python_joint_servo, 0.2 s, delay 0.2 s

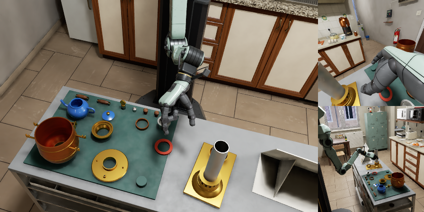R joints -26 10 119 -26 -79 79, 651 198 226, 50 45 -74, 69 -72 4, 59, tips 20 3 149, 19 110 150, 8 53 90, -14 48 80. Torso joints 691. Base. Camera 1274 298 1093, -61 -18 -77, -33 94 4
arm.servo_j([-0.449, 0.183, 2.070, -0.447, -1.381, 1.376])
arm.gripper.move(0.059)
arm.move_thumb(0.020, 0.003, 0.149)
arm.move_index(0.019, 0.110, 0.150)
arm.move_middle(0.008, 0.053, 0.090)
arm.move_ring(-0.014, 0.048, 0.080)
torso.move(0.691)
base.move(0.000, 0.000, 0.000)

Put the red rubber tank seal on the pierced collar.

arm.servo_j([-0.393, 0.041, 2.016, -0.430, -1.184, 1.420])
arm.move_index(0.020, 0.110, 0.149)
arm.move_ring(-0.014, 0.049, 0.080)
base.move(0.000, 0.000, 0.001)
